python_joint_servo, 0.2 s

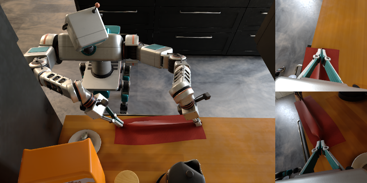R joints 159 -9 -88 45 -80 76 -45, 771 224 932, 14 65 -75, 98 -21 0, 2. L joints 163 45 -92 57 134 -157 -21, 760 609 932, -1 46 -89, 100 2 0, 2. Torso joints 16. Camera 1275 317 1791, -63 -1 -77, -1 100 0
right.servo_j([2.779, -0.160, -1.544, 0.787, -1.390, 1.331, -0.781])
right.gripper.move(0.002)
left.servo_j([2.841, 0.790, -1.597, 0.995, 2.340, -2.744, -0.366])
left.gripper.move(0.002)
torso.move(0.016)

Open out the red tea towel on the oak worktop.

right.servo_j([2.797, -0.134, -1.543, 0.841, -1.402, 1.284, -0.680])
right.gripper.move(0.000)
left.servo_j([2.855, 0.795, -1.575, 1.012, 2.311, -2.734, -0.367])
left.gripper.move(0.005)
